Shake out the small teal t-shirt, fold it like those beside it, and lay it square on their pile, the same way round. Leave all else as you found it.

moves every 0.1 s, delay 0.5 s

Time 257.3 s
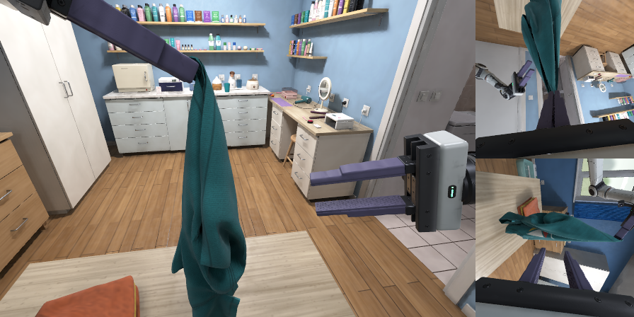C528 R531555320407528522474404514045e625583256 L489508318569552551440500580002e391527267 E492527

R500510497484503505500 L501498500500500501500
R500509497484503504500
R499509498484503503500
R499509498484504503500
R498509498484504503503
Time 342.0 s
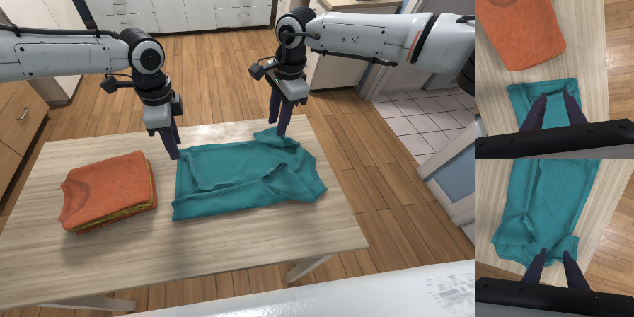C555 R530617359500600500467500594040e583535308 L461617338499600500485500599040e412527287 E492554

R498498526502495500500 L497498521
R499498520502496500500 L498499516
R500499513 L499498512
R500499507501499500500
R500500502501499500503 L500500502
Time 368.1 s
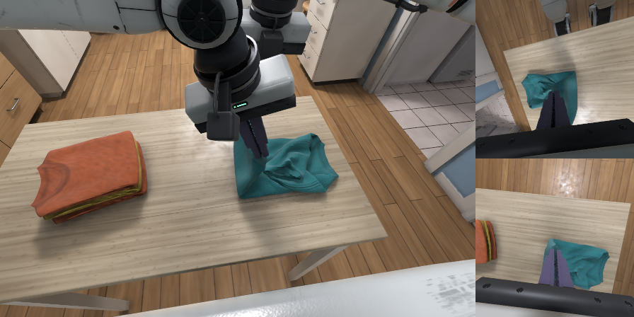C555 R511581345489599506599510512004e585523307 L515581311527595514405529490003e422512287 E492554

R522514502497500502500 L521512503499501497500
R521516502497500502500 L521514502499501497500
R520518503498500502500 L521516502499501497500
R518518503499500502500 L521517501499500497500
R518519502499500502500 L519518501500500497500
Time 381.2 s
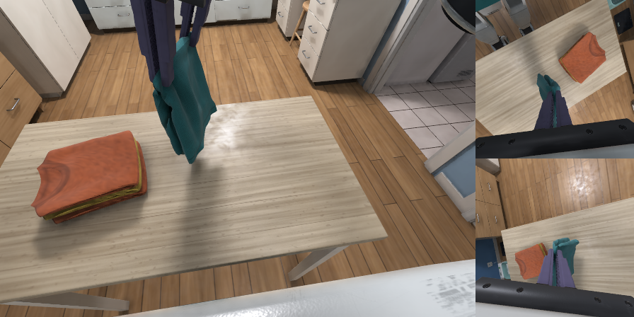C555 R479552353464593508591537481007e562515308 L474552323480598508404479519007e421494279 E492554

hold
hold
hold
hold
hold
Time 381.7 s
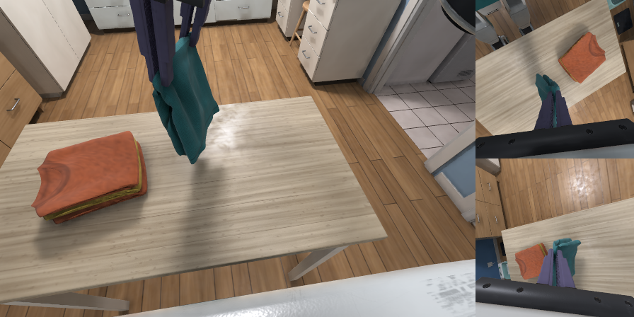C555 R478552353464593508591537481007e562515308 L474552323480598508404479518007e421494279 E492554

hold
hold
hold
hold
hold
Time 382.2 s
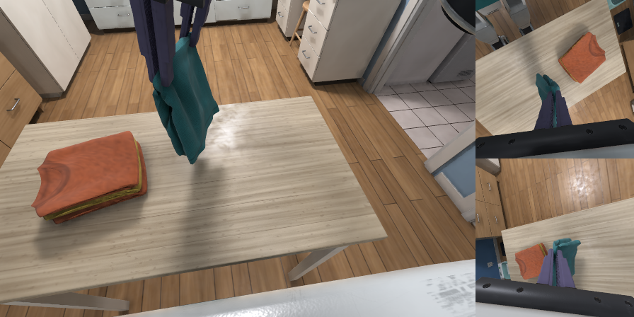C555 R479552353464593508591537481007e562515308 L474552323480598508404479518007e421494279 E492554

B500500504
B501500513
B503500526
R498500500 L499500500 B504500539
B506500551
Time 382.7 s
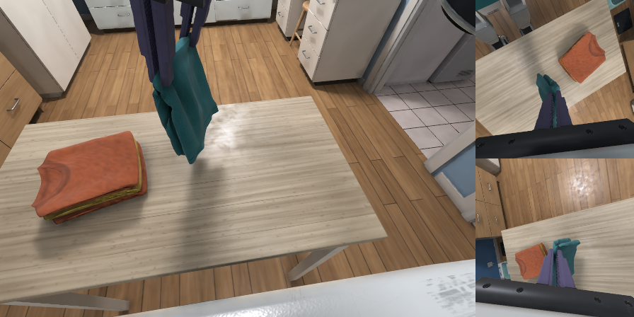C555 R479552353464593508591537481007e562515308 L474552323480598508404479518007e421494279 E492554

L499500499 B507501560
R499500500 B508501567
L499500500 B508500572
B508500574
R500500500 B508501574
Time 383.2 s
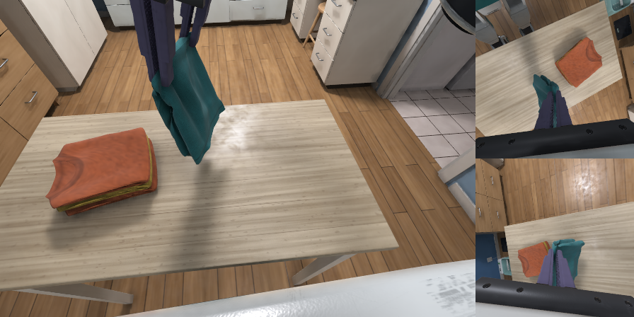C555 R478552353464593508591537481007e562515308 L474552323480598508404479518007e421494278 E492554

B508501571
B508500566
L500499499500499501500 B507500558
B505500549
L500500500 B504501538
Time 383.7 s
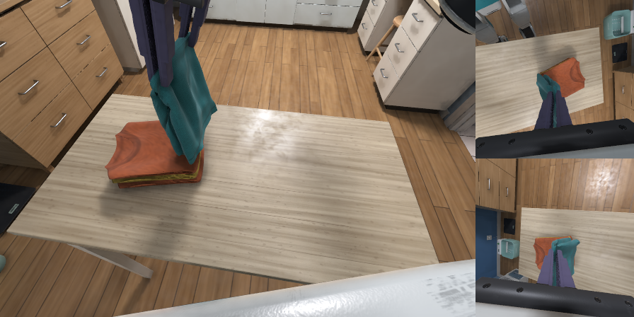C555 R478552353464593508591537481007e562515308 L474552323480598508404479519007e421494278 E492554

R501499499 L501500500500500500500 B503500526
B502500512
R503500501
hold
L500500500
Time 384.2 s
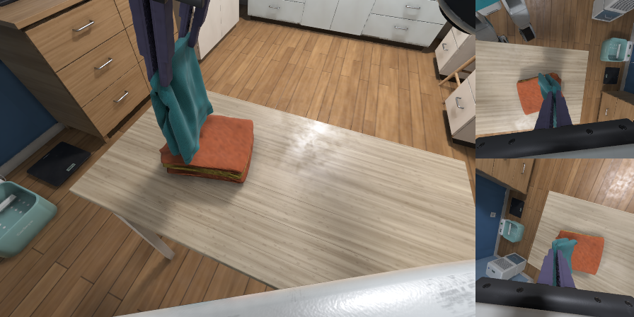C555 R478552353464593508591537481007e562515308 L473552322480598508404479518007e421494278 E492554

hold
hold
hold
hold
hold
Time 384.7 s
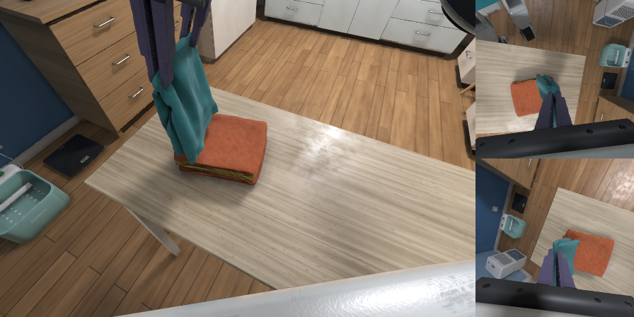C555 R479552353464593508591537481007e562515308 L474552323480598508404479519007e421494279 E492554

hold
hold
hold
hold
hold
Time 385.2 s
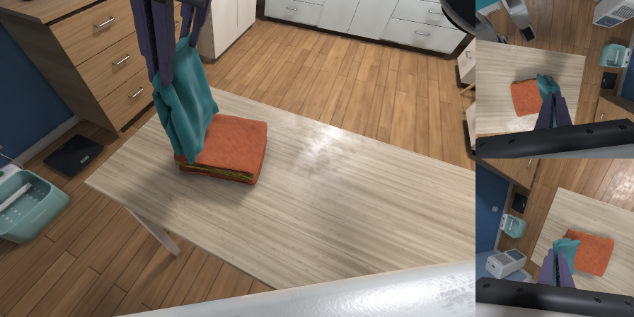C555 R479552353464593508591537481007e562515308 L474552323480598508404479518007e421494279 E492554

hold
R495500503 L496500503
R491501506500500501500 L492501506500500501500
R487501509501501502500 L487502509501500502500
R486502511501501502500 L485503511501500503500
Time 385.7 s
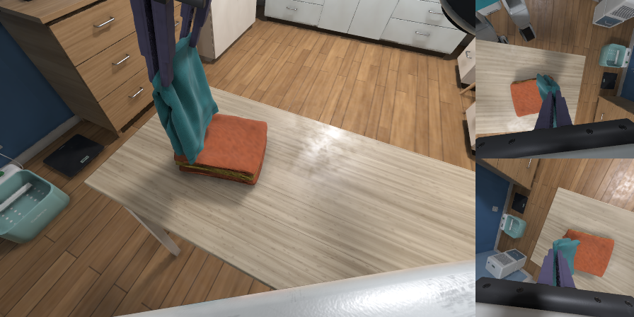C555 R479552353464593508591537481007e562515308 L474552323480598508404479519007e421494279 E492554

R485503510501500502500 L485504511501500503500
R485504509501501502500 L484504510501500503500
R485504509501501502500 L484505509501500503500
R485504509501500503500 L485506509501500503500
R484507510501500503500 L484508509501500503500
